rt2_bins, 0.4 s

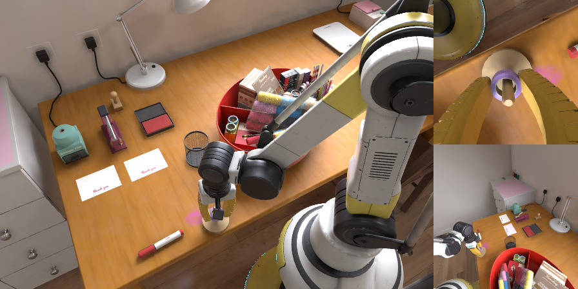R 361 2 797, 1 -1 -100, 87 50 1, 36. Camera 244 378 1617, 18 -59 -78, -96 -29 0

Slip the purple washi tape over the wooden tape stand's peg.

0 128 129 107 128 128 128 189
